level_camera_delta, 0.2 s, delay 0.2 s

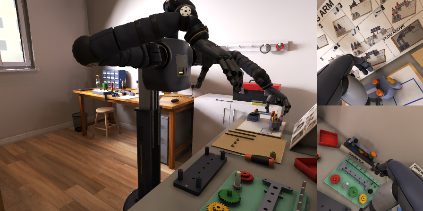R 171 74 574, 0 100 0, 81 0 -59, 96, tips 15 -12 123, 21 106 124, 4 106 125, -13 107 122, -28 104 102. L 641 273 1040, 1 100 0, -84 0 55, 62, tips 15 -8 124, 23 -85 125, 6 -85 125, -10 -41 63, -21 -39 58. Base. Camera 388, 0 22 97, 100 0 0

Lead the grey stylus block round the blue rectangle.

R500500500t500500500 L485450513500500500501t500500500i500501500m500500500r500500502l500500501
